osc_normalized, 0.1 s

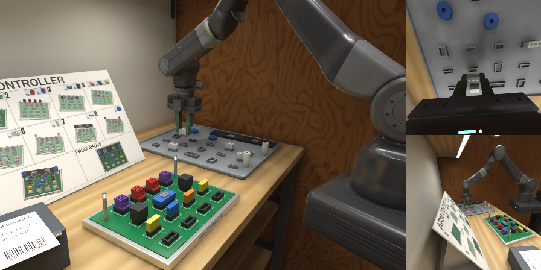R 684 67 63, 0 0 -100, -94 -33 0, 29. Base. Camera -105 638 375, 73 -61 -32, -63 -78 4

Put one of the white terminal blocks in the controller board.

[-0.055, 0.041, 0.105, 0.000, -0.001, 0.027, 1.00, 0.000, 0.000, 0.000]
